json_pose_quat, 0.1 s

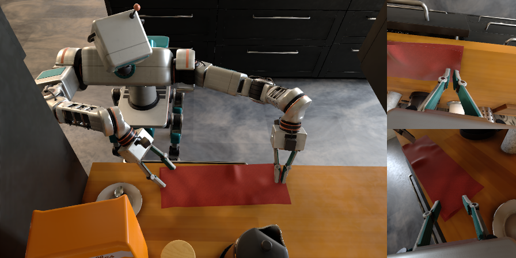R 774 216 933, 25 60 -76, 92 -39 0, 64. L 782 610 939, 47 -4 -88, 11 99 2, 10. Camera 1275 317 1791, -63 -1 -77, -1 100 0
{"right": {"position": [0.774, 0.216, 0.933], "rotation": [0.189, -0.782, -0.520, -0.288], "gripper": 0.064}, "left": {"position": [0.782, 0.610, 0.939], "rotation": [0.244, 0.055, 0.968, -0.006], "gripper": 0.010}}

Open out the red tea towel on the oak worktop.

{"right": {"position": [0.775, 0.215, 0.932], "rotation": [0.191, -0.778, -0.525, -0.286]}, "left": {"position": [0.780, 0.610, 0.944], "rotation": [0.184, 0.164, 0.969, 0.025], "gripper": 0.016}}
